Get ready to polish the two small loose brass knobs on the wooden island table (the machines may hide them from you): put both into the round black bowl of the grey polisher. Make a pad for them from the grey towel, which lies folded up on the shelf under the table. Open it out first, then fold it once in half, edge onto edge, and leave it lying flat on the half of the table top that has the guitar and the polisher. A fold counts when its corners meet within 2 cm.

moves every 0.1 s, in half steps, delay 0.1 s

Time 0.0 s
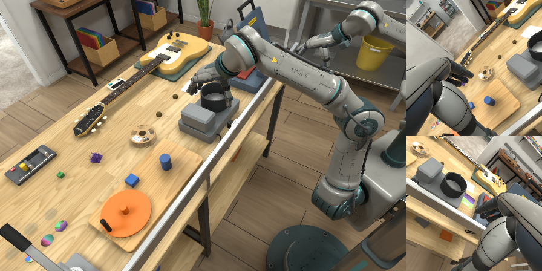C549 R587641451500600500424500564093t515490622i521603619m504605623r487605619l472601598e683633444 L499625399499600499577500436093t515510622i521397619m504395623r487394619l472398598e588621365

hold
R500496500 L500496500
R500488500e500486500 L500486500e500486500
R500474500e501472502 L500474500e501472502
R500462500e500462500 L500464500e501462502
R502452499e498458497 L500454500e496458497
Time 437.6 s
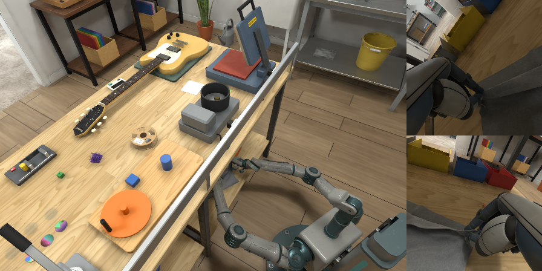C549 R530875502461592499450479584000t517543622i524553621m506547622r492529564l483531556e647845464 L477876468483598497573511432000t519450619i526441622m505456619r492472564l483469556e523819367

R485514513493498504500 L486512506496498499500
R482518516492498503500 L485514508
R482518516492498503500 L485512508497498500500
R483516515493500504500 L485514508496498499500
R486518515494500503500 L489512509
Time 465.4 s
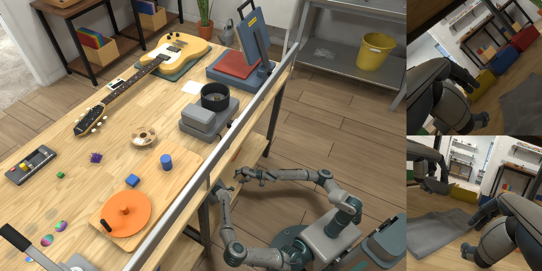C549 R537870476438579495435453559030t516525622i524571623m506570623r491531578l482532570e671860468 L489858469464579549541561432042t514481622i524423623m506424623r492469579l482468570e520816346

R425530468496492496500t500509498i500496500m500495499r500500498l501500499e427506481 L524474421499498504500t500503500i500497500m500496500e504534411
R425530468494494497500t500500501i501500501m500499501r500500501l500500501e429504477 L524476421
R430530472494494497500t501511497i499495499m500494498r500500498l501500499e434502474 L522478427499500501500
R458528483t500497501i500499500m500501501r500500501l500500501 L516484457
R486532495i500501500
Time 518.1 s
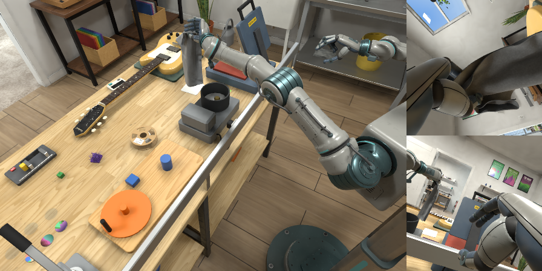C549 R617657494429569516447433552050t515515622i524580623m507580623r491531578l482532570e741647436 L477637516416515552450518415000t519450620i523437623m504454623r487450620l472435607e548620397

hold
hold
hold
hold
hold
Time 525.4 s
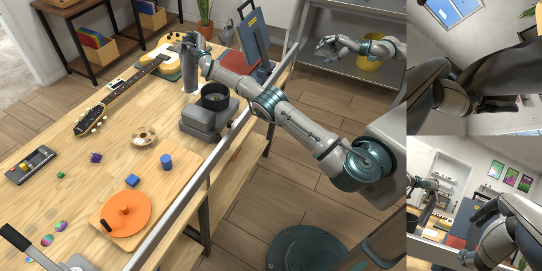C549 R617657494429569516447433552050t515515622i524580623m507580623r491531578l482532570e741647436 L474651520418505556448531420000t519450620i523437623m504454622r487450620l472435607e543639401

hold
hold
hold
hold
hold
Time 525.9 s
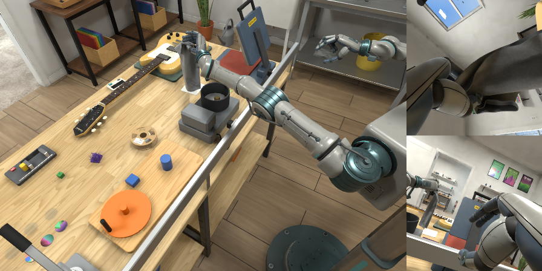C549 R617657494429569516447433552050t515515622i524580623m507580623r491531578l482532570e741647436 L474651520418505556448531420000t519450620i523437623m504454622r487450620l472435607e543639401

hold
hold
hold
hold
hold
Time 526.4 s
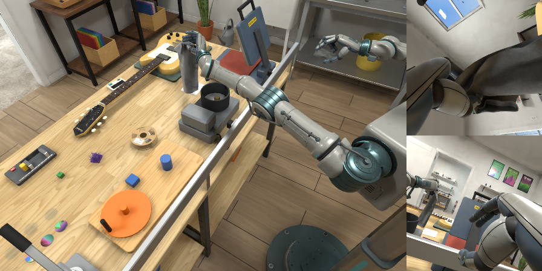C549 R617657494429569516447433552050t515515622i524580623m507580623r491531578l482532570e741647436 L474651520418505556448531420000t519450620i523437623m504454622r487450620l472435607e543639401

hold
hold
hold
hold
hold
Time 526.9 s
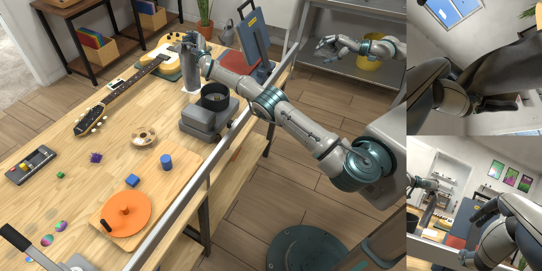C549 R617657494429569516447433552050t515515622i524580623m507580623r491531578l482532570e741647436 L474651520418505556448531420000t519450620i523437623m504454622r487450620l472435607e543639401

hold
hold
hold
hold
hold
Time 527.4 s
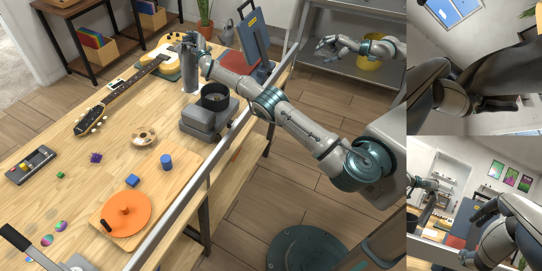C549 R617657494429569516447433552050t515515622i524580623m507580623r491531578l482532570e741647436 L474651520418505556448531420000t519450620i523437623m504454622r487450620l472435607e543639401

hold
hold
hold
hold
hold
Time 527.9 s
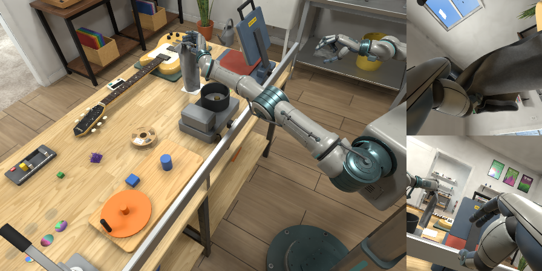C549 R617657494429569516447433552050t515515622i524580623m507580623r491531578l482532570e741647436 L474651520418505556448531420000t519450620i523437623m504454622r487450620l472435607e543639401

hold
hold
hold
hold
hold
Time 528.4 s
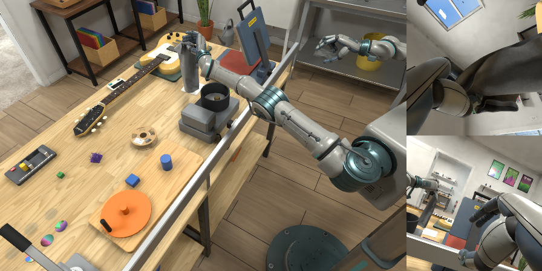C549 R617657494429569516447433552050t515515622i524580623m507580623r491531578l482532570e741647436 L474651520418505556448531420000t519450620i523437623m504454622r487450620l472435607e543639401

hold
hold
hold
hold
hold
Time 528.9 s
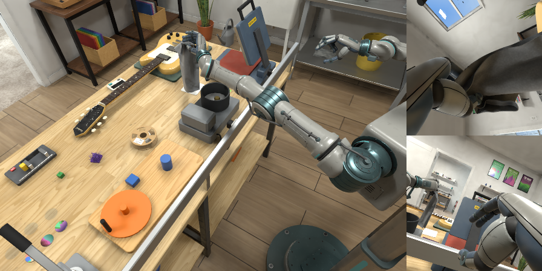C549 R617657494429569516447433552050t515515622i524580623m507580623r491531578l482532570e741647436 L474651520418505556448531420000t519450620i523437623m504454622r487450620l472435607e543639401

hold
hold
hold
hold
hold
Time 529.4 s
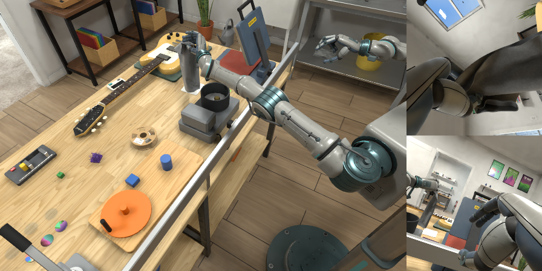C549 R617657494429569516447433552050t515515622i524580623m507580623r491531578l482532570e741647436 L474651520418505556448531420000t519450620i523437623m504454622r487450620l472435607e543639401

hold
hold
hold
hold
hold
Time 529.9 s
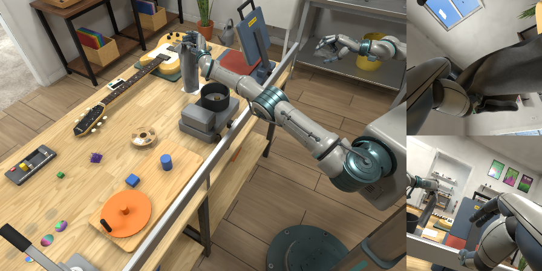C549 R617657494429569516447433552050t515515622i524580623m507580623r491531578l482532570e741647436 L474651520418505556448531420000t519450620i523437623m504454622r487450620l472435607e543639401

hold
hold
hold
hold
hold
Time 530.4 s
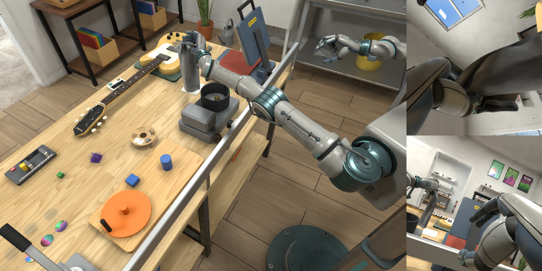C549 R617657494429569516447433552050t515515622i524580623m507580623r491531578l482532570e741647436 L474651520418505556448531420000t519450620i523437623m504454622r487450620l472435607e543639401

hold
hold
hold
hold
hold
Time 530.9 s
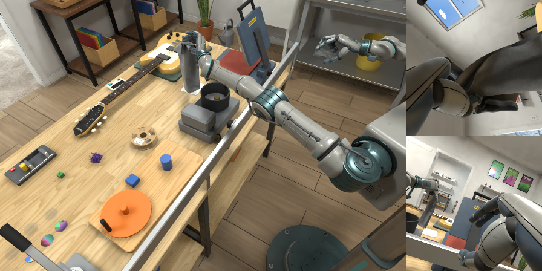C549 R617657494429569516447433552050t515515622i524580623m507580623r491531578l482532570e741647436 L474651520418505556448531420000t519450620i523437623m504454622r487450620l472435607e543639401

hold
hold
hold
hold
hold
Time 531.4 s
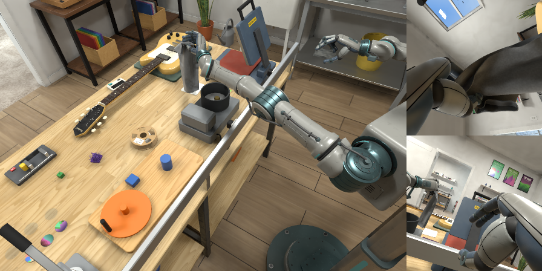C549 R617657494429569516447433552050t515515622i524580623m507580623r491531578l482532570e741647436 L474651520418505556448531420000t519450620i523437623m504454622r487450620l472435607e543639401

hold
hold
hold
hold
hold
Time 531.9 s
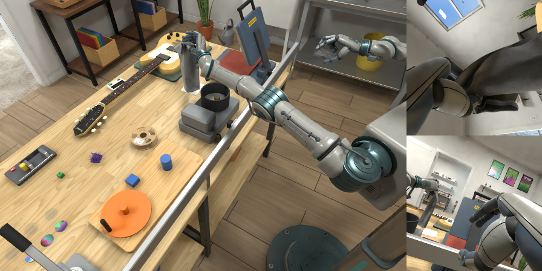C549 R617657494429569516447433552050t515515622i524580623m507580623r491531578l482532570e741647436 L474651520418505556448531420000t519450620i523437623m504454622r487450620l472435607e543639401

hold
hold
hold
hold
L504508505492500503500
L507518512483502508500
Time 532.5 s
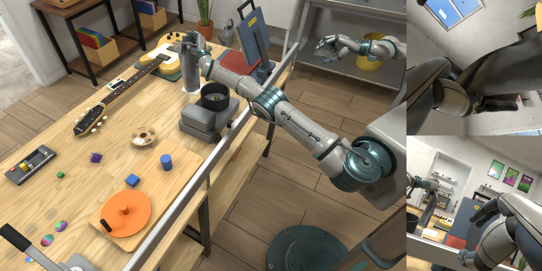C549 R617657494429569516447433552050t515515622i524580623m507580623r491531578l482532570e741647436 L474651520418505556448531420000t519450620i523437623m504454622r487450620l472435607e543639401

L508524514479502508500
L508530511479500508500
L506528508482500506500
L501526502487502502500
L497522492492504499500
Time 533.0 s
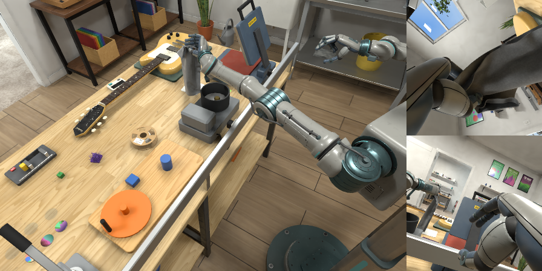C549 R617657494429569516447433552050t515515622i524580623m507580623r491531578l482532570e741647436 L476657523417509556445513417000t519450620i523437623m504454622r487450620l472435607e546644404

L490520483492508496500
L483514468491516494500
L478510457488522491500
L472512446489524488500
L472516439490524490500
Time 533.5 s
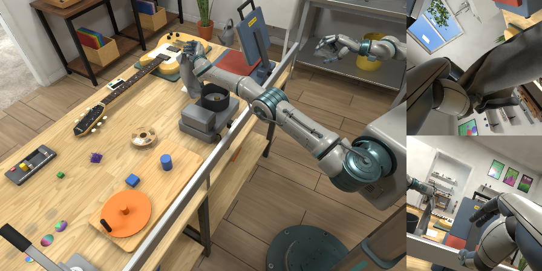C549 R617657494429569516447433552050t515515622i524580623m507580623r491531578l482532570e741647436 L473662517425517563437507423000t519450620i523437623m504454622r487450620l472435607e543640401

L467522435490522493500
L464528435491520494500
L462538436489514496500
L462542439490508497500
L464544445490502500500
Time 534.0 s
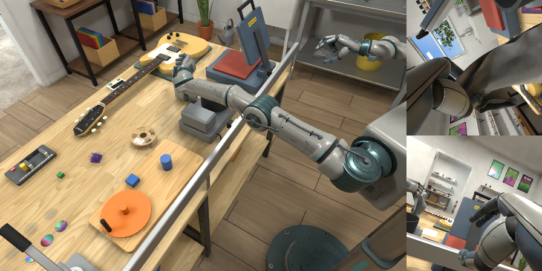C549 R617657494429569516447433552050t515515622i524580623m507580623r491531578l482532570e741647436 L464670501439529574424505435000t519450620i523437623m504454622r487450620l472435607e536642394

L466542455491498502500
L482526476
L494510492498498501500
hold
L501498502
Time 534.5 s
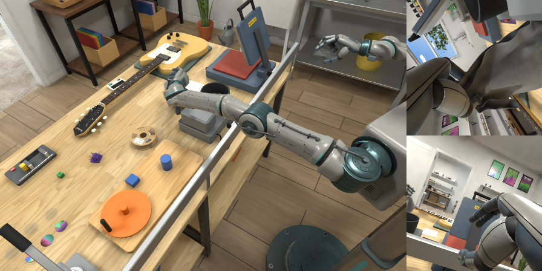C549 R617657494429569516447433552050t515515622i524580623m507580623r491531578l482532570e741647436 L457679491439533572424500435000t519450620i523437623m504454622r487450620l472435607e532644391

hold
hold
hold
hold
hold
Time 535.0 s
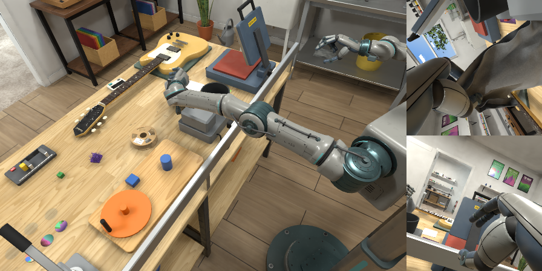C549 R617657494429569516447433552050t515515622i524580623m507580623r491531578l482532570e741647436 L457679491439533572424500435000t519450620i523437623m504454622r487450620l472435607e532645391

hold
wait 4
L490506497500490500500
L478514494500480500500
L470526487498474501500
L464536482498470501500
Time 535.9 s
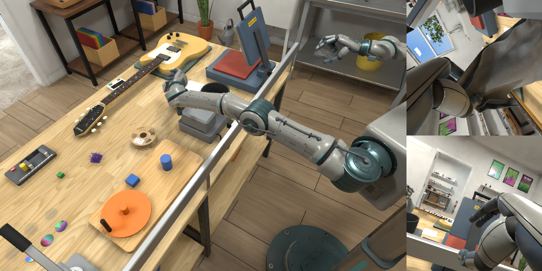C549 R617657494429569516447433552050t515515622i524580623m507580623r491531578l482532570e741647436 L454681490432533566431500428000t519450620i523437623m504454622r487450620l472435607e533642391

L461544474496474501500e493506490
L460550467491480502500
L464552462490488503500
L472552459490496503500
L479548458493500500500
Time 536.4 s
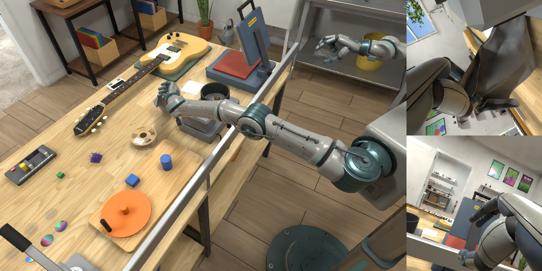C549 R617657494429569516447433552050t515515622i524580623m507580623r491531578l482532570e741647436 L443694481421535550445494417000t519449620i523437623m504454622r487450620l472435607e531645389

L484540462494500499500
L492524479
L497510492497500500500
L500500500
hold
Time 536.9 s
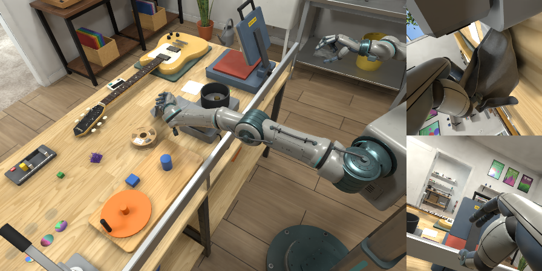C549 R617657494429569516447433552050t515515622i524580623m507580623r491531578l482532570e741647436 L440701475421537549445491417000t519449620i523437623m504454622r487450620l472435607e529649387

hold
hold
hold
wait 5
L491508492507496502500
L482518483514492505500
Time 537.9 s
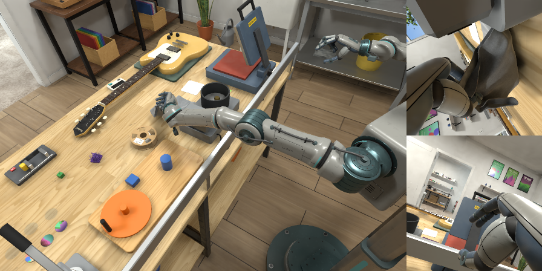C549 R617657494429569516447433552050t515515622i524580623m507580623r491531578l482532570e741647436 L440701475421537549445492417000t519449620i523437623m504454622r487450620l472435607e529649387

L475526474515490506500
L472526473513488508500
L475524476510490507500
L484522482505494506500
L493514490
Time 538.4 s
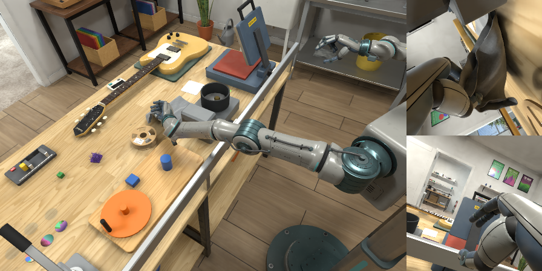C549 R617657494429569516447433552050t515515622i524580623m507580623r491531578l482532570e741647436 L434707468415527545453498412000t519449620i523437623m504454622r487450620l472435607e527656383

hold
hold
hold
hold
hold
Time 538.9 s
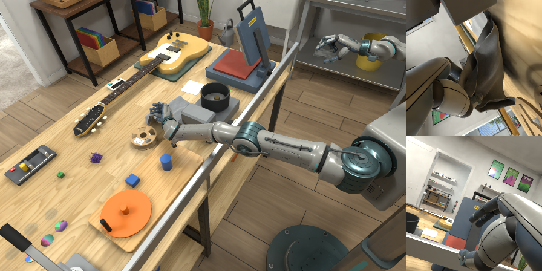C549 R617657494429569516447433552050t515515622i524580623m507580623r491531578l482532570e741647436 L433708468414526544454498411000t519449620i523437623m504454622r487450620l472435607e527658382

hold
hold
hold
hold
hold
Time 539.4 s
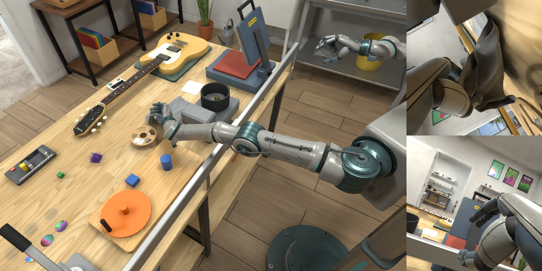C549 R617657494429569516447433552050t515515622i524580623m507580623r491531578l482532570e741647436 L433708468414526544454498411000t519449620i523437623m504454622r487450620l472435607e527658382

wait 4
L499514498494500502500
L498528497490500503500
L500536490484506499500
L505534484480512493500
L510530483478510491500
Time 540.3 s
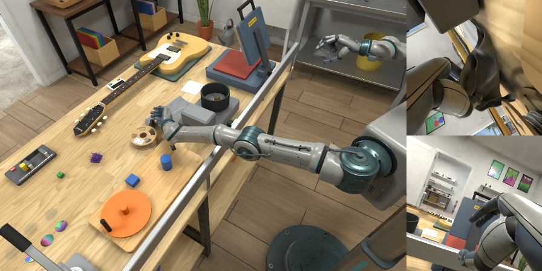C549 R617657494429569516447433552050t515515622i524580623m507580623r491531578l482532570e741647436 L433714466416530544451490413000t519449620i523437623m504454622r487450620l472435607e528664383

L510526483481506494500
L506512491489502496500
L502504496
hold
hold
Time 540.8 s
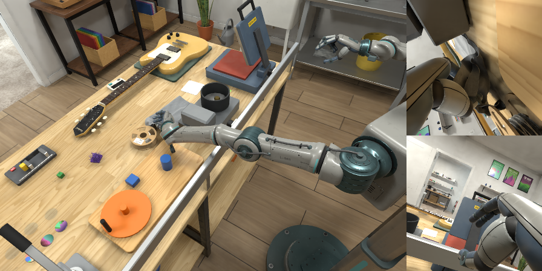C549 R617657494429569516447433552050t515515622i524580623m507580623r491531578l482532570e741647436 L435719464419539544447483417000t519449620i523437623m504454622r487450620l472435607e528664382

hold
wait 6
L500498500
L499498498498498501500t502476483i498518494m501506496r500498500l500499500
L496496495497496502500t499491493i498513497m501498498r500495500l500502500
L494494489495494504500t497519502i499496500m500480501r500480502l500493500
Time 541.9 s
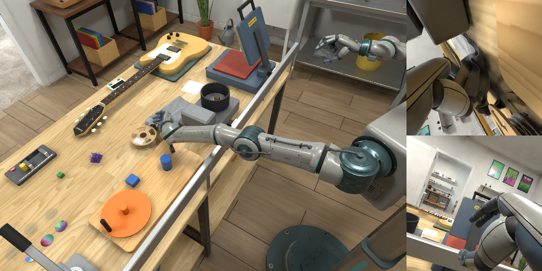C549 R617657494429569516447433552050t515515622i524580623m507580623r491531578l482532570e741647436 L435718463418538542448482416000t518449619i523437623m503455622r487449620l472435607e528661383

L491490484494492505500t496534503i499486500m500472502r500475500l500486499
L488482481494488502500t496538503i499483500m501469501r500479500
L487472480497488500500t498510501i499500500m501494500r500501498l500503500
L495450484500494497500t500506500i500497500m501494500r500496499l500497500e492436486
L503430488502500493500t500503500i500496500m500495500r500494499l500495500
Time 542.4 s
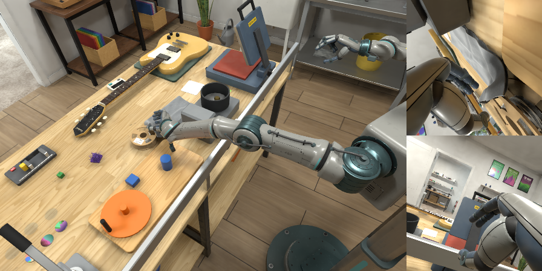C549 R617657494429569516447433552050t515515622i524580623m507580623r491531578l482532570e741647436 L432714459414538534455478413043t515482622i521424623m504424623r487425620l472424607e527651383

L514414495505504486500m500493500
L522410499506506478500l500496499
L528412501507506472500
L530418503507506470500
L525436504507508470500
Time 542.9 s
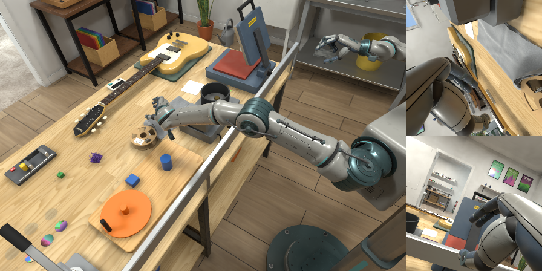C549 R617657494429569516447433552050t515515622i524580623m507580623r491531578l482532570e741647436 L436692457422549539450488414049t515485622i521420623m504420623r487419619l472418606e528631380

L517456502507508472500
L508480501502506483500
L501496502501502494500
hold
hold
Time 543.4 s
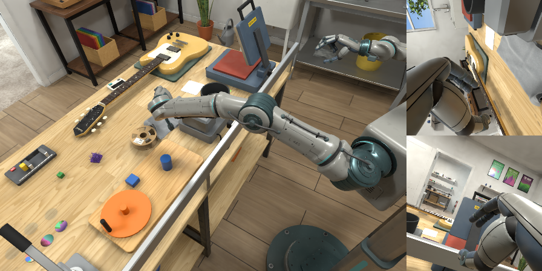C549 R617657494429569516447433552050t515515622i524580623m507580623r491531578l482532570e741647436 L441683458434560545445502417050t515485622i521420623m504420623r487419619l472418606e529628380

Lt501500500i500499500
Lt516492501i501489499m500495500r500499500
Lt542472494i502468492m500482501r500489500l499497499
Lt552450479i504452480m500451491r498466494l495485495
Lt536435462i505454472m500447483r496451483l491473486
